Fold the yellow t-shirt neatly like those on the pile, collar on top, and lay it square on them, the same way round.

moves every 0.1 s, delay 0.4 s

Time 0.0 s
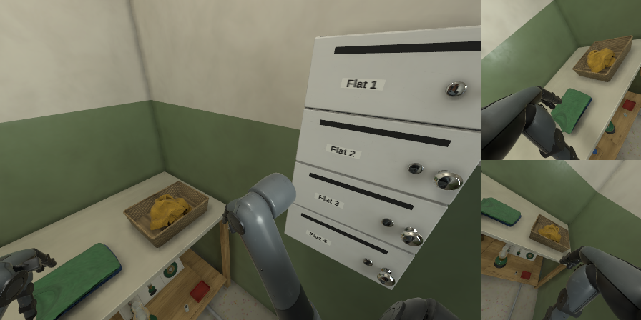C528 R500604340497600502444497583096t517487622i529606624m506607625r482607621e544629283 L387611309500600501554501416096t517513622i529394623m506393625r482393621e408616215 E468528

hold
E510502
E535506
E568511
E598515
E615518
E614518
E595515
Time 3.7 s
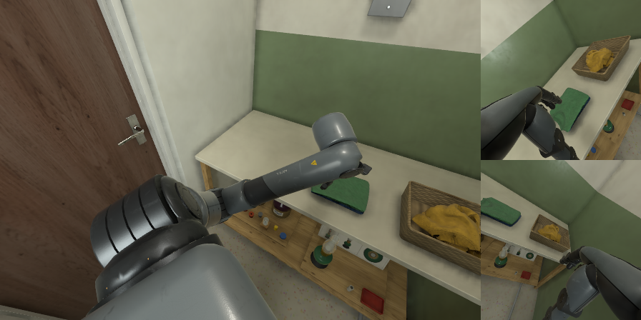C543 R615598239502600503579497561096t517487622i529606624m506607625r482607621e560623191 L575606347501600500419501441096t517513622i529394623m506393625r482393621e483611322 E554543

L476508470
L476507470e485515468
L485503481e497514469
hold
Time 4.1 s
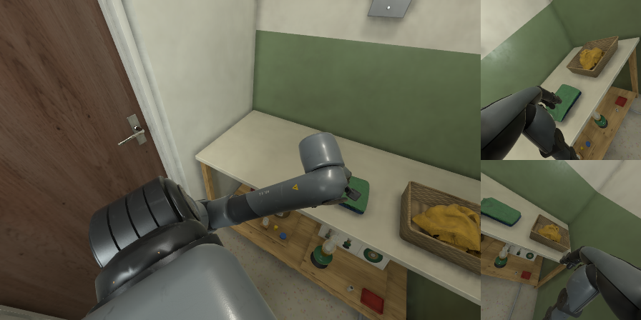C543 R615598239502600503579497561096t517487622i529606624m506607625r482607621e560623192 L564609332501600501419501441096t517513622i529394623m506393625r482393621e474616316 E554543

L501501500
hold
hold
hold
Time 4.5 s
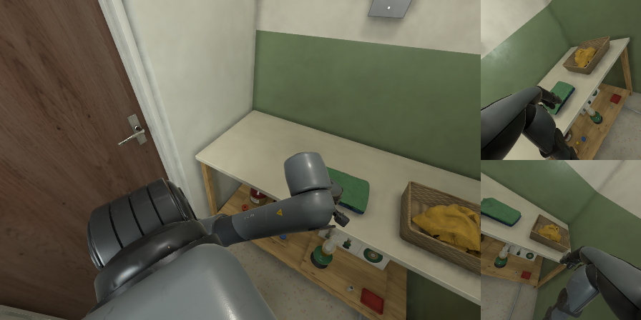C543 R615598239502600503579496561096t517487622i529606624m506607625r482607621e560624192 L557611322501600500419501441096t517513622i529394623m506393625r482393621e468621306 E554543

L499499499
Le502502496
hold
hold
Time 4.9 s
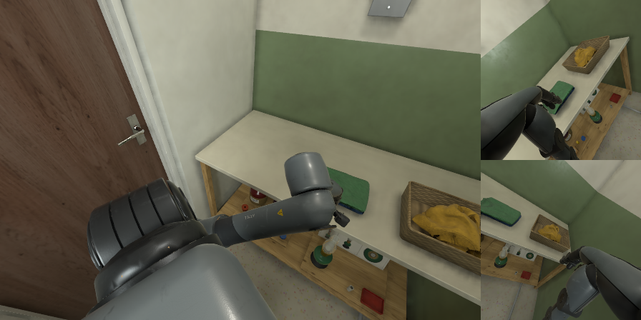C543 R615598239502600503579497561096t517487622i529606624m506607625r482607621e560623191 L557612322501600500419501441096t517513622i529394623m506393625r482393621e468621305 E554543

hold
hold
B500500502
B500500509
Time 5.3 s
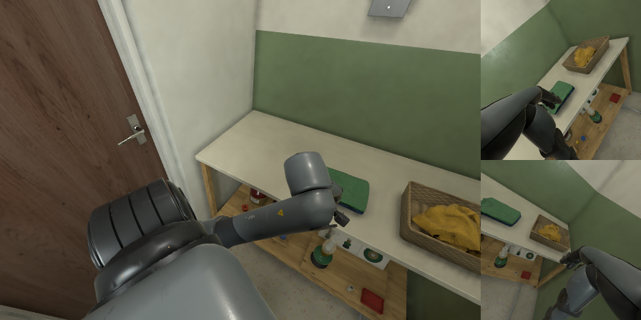C543 R615598239502600503579497561096t517487622i529606624m506607625r482607621e560623192 L556612322501600500419501441096t517513622i529394623m506393625r482393621e468621304 E554543

B500500519
B500500530
L499500501 B500500538
R499500502 B500500546
B500500554
L499499500e501502496 B500500561
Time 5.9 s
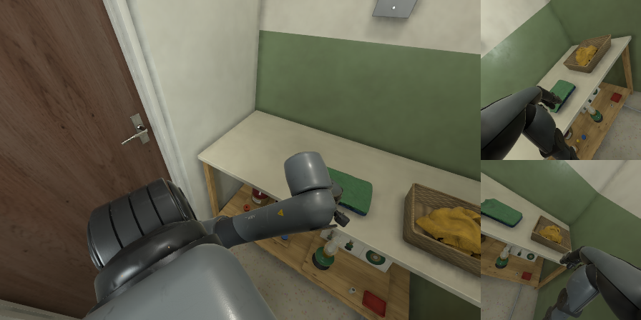C543 R615598239502600503579497561096t517487622i529606624m506607625r482607621e560624192 L556612322501600500419501441096t517513622i529394623m506393625r482393621e468621304 E554543

B500500566
L499500500 B500500572
B500500576
B500500579
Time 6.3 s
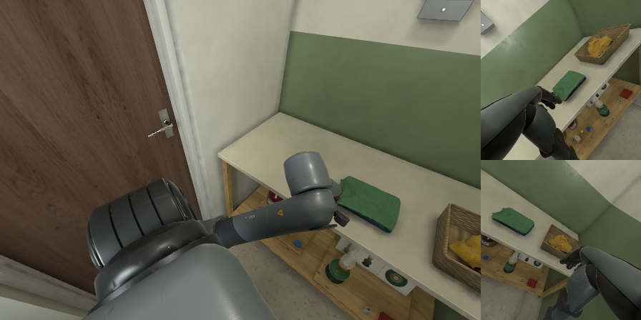C543 R615598240502600503579497561096t517487622i529606624m506607625r482607621e561624193 L556612322501600500419501441096t517513622i529394623m506393625r482393621e466621303 E554543

B500500580
B500500581
R500499500 B500500581
B500500578
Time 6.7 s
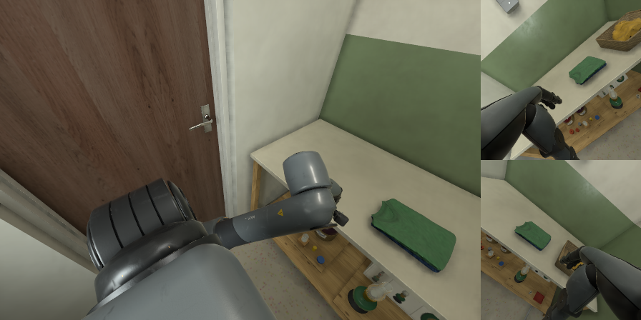C543 R615598240502600503579497561096t517487622i529606624m506607625r482607621e561623194 L556611323501600500419501441096t517513622i529394623m506393625r482393621e466622302 E554543

B500500575
B500500572
B500500567
B500500559
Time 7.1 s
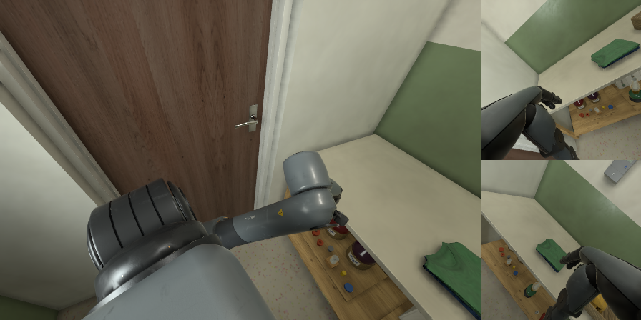C543 R615598240502600503579497561096t517487622i529606624m506607625r482607621e560623192 L556611323501600500419501441096t517513622i529394623m506393625r482393621e468622303 E554543

R500500499 B500500553
B500500545
R500500499 B500500535
L501500499 B500500526
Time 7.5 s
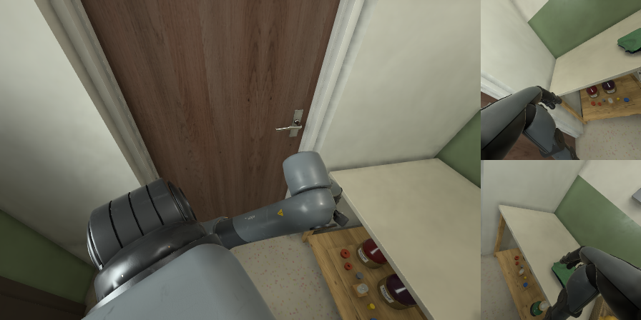C543 R615598240502600503579497561096t517487622i529606624m506607625r482607621e560623192 L556611322501600500419501441096t517513622i529394623m506393625r482393621e468622303 E554543

B500500517
R500500498 Le500499504 B500500508
B505500501
B517500499
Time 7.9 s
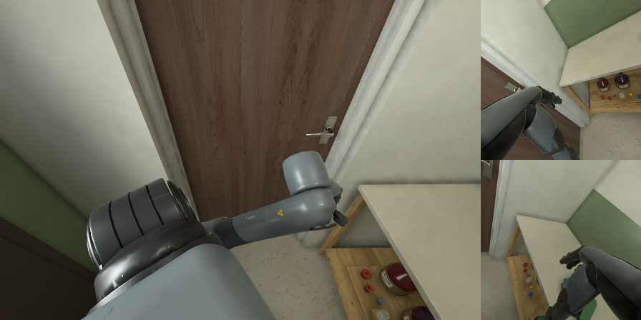C543 R615598240502600503579497561096t517487622i529606623m506607625r482607621e560623192 L556611322501600500419501441096t517513622i529394623m506393625r482393621e468622303 E554543

L502500501 B531500499
B542500500
B552500500
B558500501
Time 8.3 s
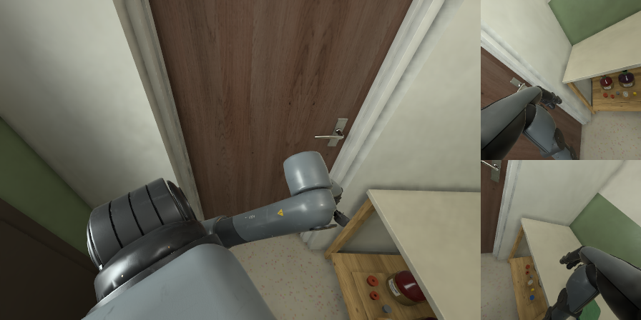C543 R615597239502600503579496561096t517487622i529606623m506607625r482607621e561623192 L556611322501600500419501441096t517513622i529394623m506393625r482393621e469621304 E554543

B561500501
B560500501
R500500500 B556500501
L500500500 B548500500
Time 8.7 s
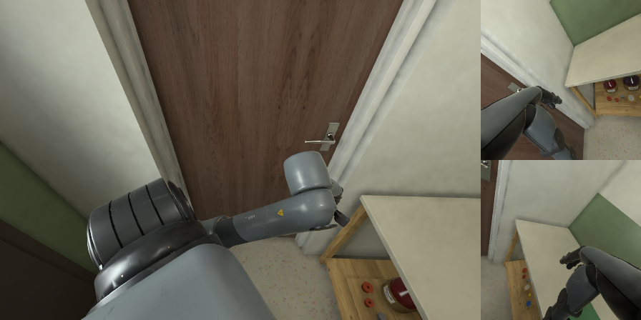C543 R615598239502600503579496561096t517487622i529606623m506607625r482607621e560623192 L556611322501600500419501441096t517513622i529394623m506393625r482393621e468621304 E554543

B539500500
B526500500
B512500500
B504500495
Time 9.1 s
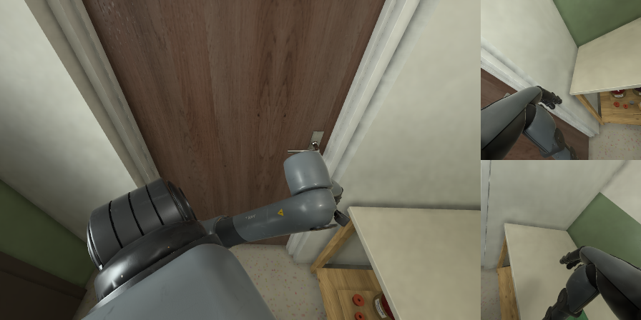C543 R615598239502600503579497561096t517487622i529606623m506607625r482607621e560623191 L556611322500600500419500441096t517513622i529394623m506393625r482393621e468621303 E554543

B505500485
B510500471
L504501501 B516499458
R505503501 L505502501 B520499448
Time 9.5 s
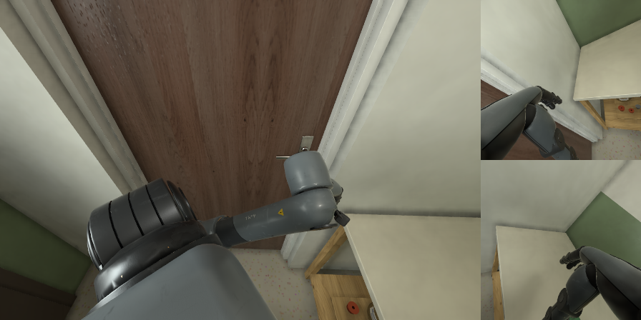C543 R615598239502600503579497561096t517487622i529606623m506607625r482607621e559623191 L556612322500600500419500441096t517513622i529394623m506393625r482393621e467621303 E554543

B524499441
R500499498 B526498434
R499499498 L500499499 B528498428
B529498426
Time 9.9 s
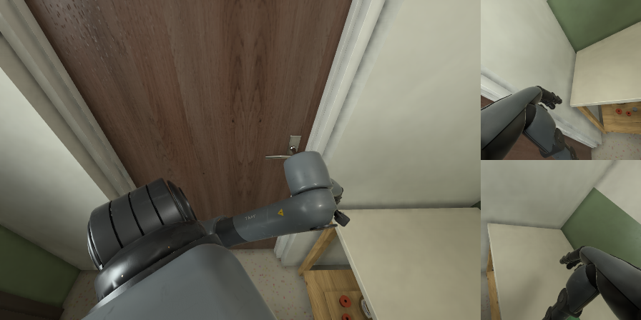C543 R615597239502600503579496561096t517487622i529606623m506607625r482607621e561623192 L557611322501600500419501441096t517513622i529394623m506393625r482393621e469621304 E554543

B530498426
B530498425
L500500499 B528498430
B525498436
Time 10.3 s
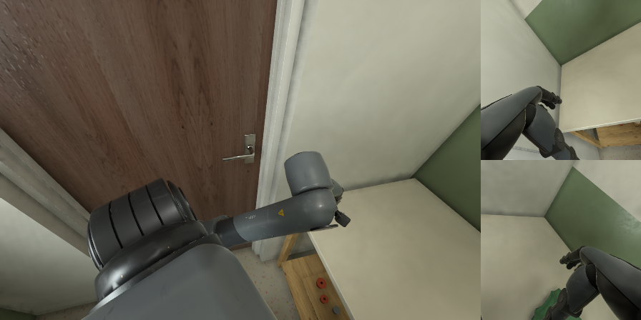C543 R615598239502600503579496561096t517487622i529606623m506607625r482607621e561623192 L557611322501600500419501441096t517513622i529394623m506393625r482393621e469621304 E554543

B522498444
B519499454
B515499465
R499499501 L499500501 B509499477
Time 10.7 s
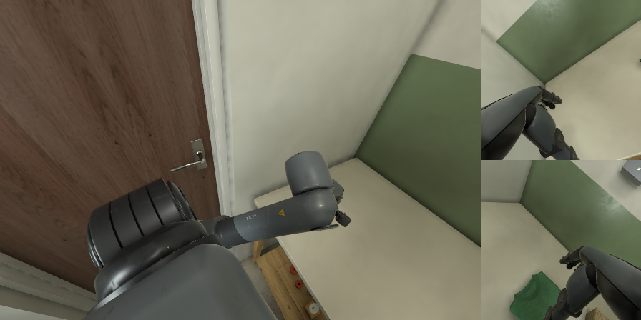C543 R615598239502600503579497561096t517487622i529606623m506607625r482607621e560623191 L557611322501600500419500441096t517513622i529394623m506393625r482393621e468621304 E554543

B504499488
R498499500 L497499500
hold
hold
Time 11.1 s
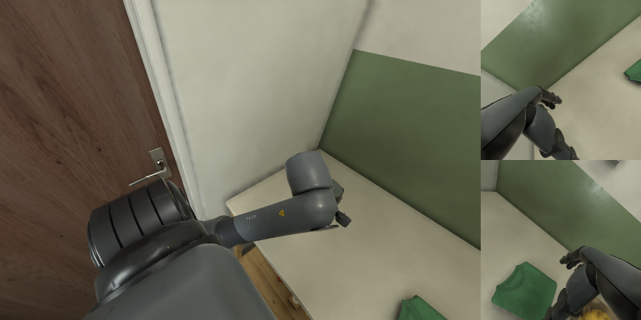C543 R615598239502600503579497561096t517487622i529606623m506607625r482607621e560623192 L557611322500600500419500441096t517513622i529394623m506393625r482393621e468621304 E554543

hold
hold
hold
hold
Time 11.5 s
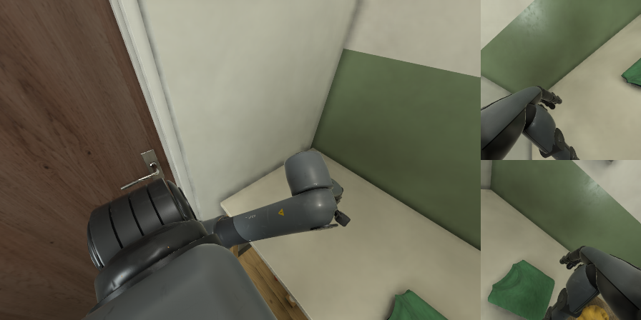C543 R615598239502600503579496561096t517487622i529606623m506607625r482607621e561623192 L557611322501600500419501441096t517513622i529394623m506393625r482393621e469621304 E554543

hold
hold
B500500500
E490501
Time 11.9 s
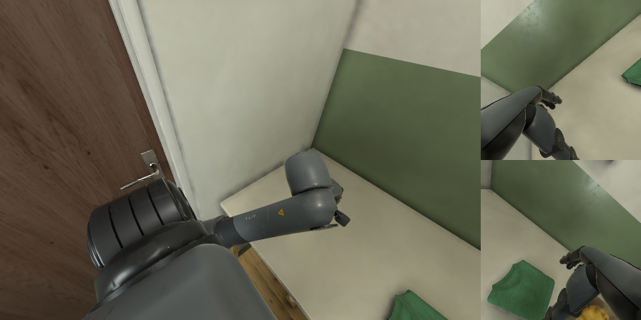C543 R615598239502600503579497561096t517487622i529606623m506607625r482607621e560623192 L556611322501600500419501441096t517513622i529394623m506393625r482393621e468621304 E554543

E467502
E435505
E403508
E376510
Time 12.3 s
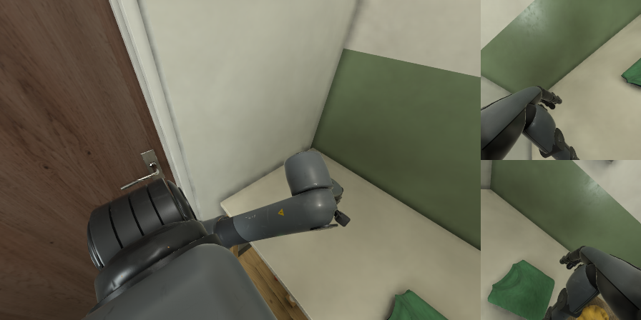C543 R615598239502600503579497561096t517487622i529606623m506607625r482607621e560623192 L557611322501600500419501441096t517513622i529394623m506393625r482393621e468621304 E554543

E359512
E353512
E359512
E376510
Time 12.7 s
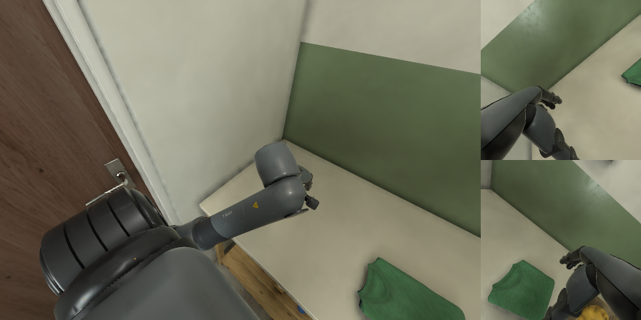C544 R612597258502600503568497573096t517487622i529606623m506607625r482607621e566623202 L540611330501600500430501428096t517513622i529394623m506393625r482393621e457621297 E545544

E404508
E439505
hold
hold
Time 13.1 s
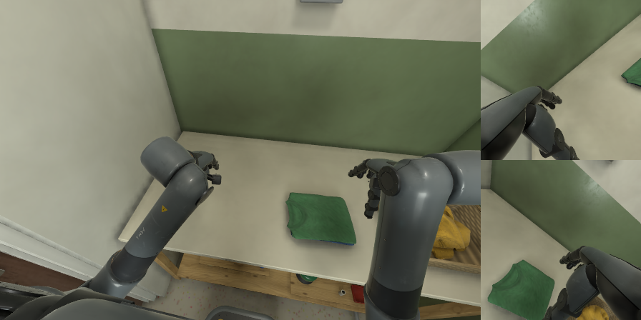C547 R570596321499600503507497600096t517487622i529606623m506607625r482607621e569622249 L469610332500600501491501400096t517513622i529394623m506393625r482393621e425620254 E506547

hold
hold
hold
hold
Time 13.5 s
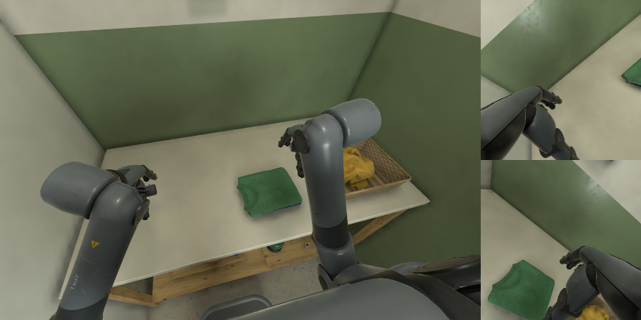C548 R536596339498600503474497596096t517487622i529606623m506607625r482607621e560622270 L437609316500600501524501403096t517513622i529394623m506393625r482393621e421619227 E487549

R518505504500502500500e521499495
R535511509500505500500e539498489
R543513511500506500500
R543513512500505500500
R541512512501505500500
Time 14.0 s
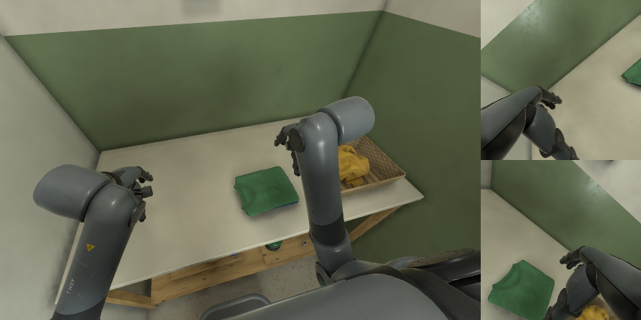C548 R536596340498600503472497596096t517487622i529606623m506607625r482607621e559622271 L436609315500600501525501403096t517513622i529394623m506393625r482393621e422619226 E486549

R539511511501506500500
R539511510500506500500
R541512511500506499500
R541512511500506499500
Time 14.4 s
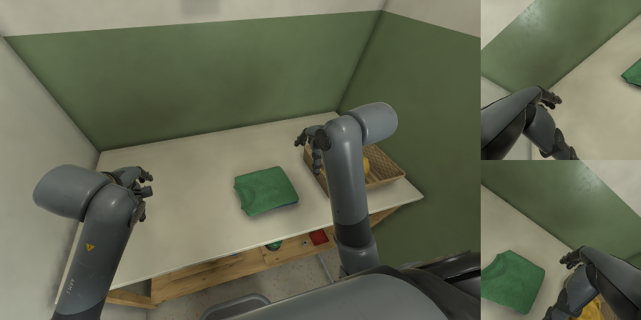C548 R554602345498600503480497598096t517487622i529606623m506607625r482607621e570621267 L436609315500600501525501403096t517513622i529394623m506393625r482393621e421619226 E486549

R539513510500506500500
R539513510501506500500
R539512510501505499500
R539511510500505499500
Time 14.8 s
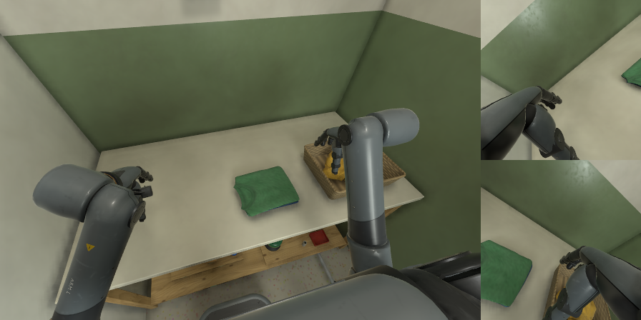C548 R569606350498600503488497599096t517487622i529606623m506607625r482607621e575621264 L436609315500600501525501403096t517513622i529394623m506393625r482393621e421619226 E486549

R540511511500506500500
R540512511501506500500
R537511510501505499500
R523506506500503499500
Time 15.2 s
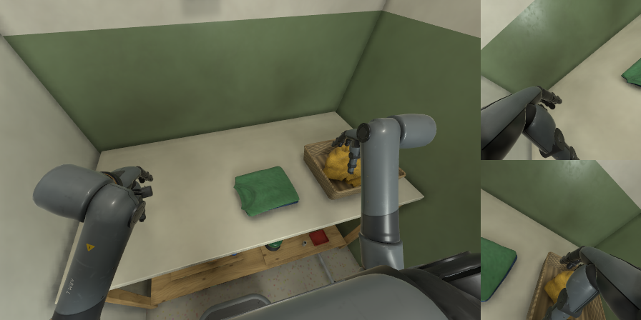C548 R588612355499600503497497600096t517487622i529606623m506607625r482607621e578619264 L436609315500600501525501403096t517513622i529394623m506393625r482393621e422619226 E486549

R507502502
hold
hold
hold
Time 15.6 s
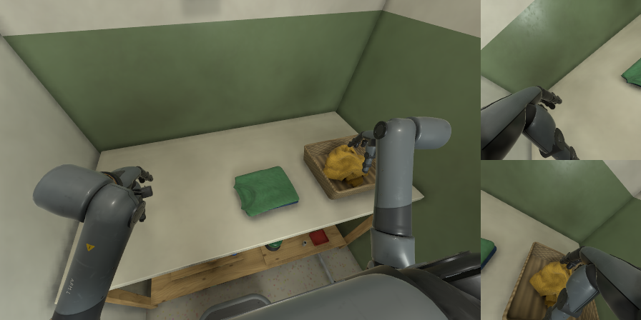C548 R604617360499600503505497600096t517487622i529606623m506607625r482607621e583617266 L436609315500600501525501403096t517513622i529394623m506393625r482393621e421619226 E486549

hold
R513510505503499500500t500505501i499495501m500494500r500495500
R526519510506498500500t500511502i499489501m500489500r501489500
R532523512507498500500i499489501m500488500r501488500
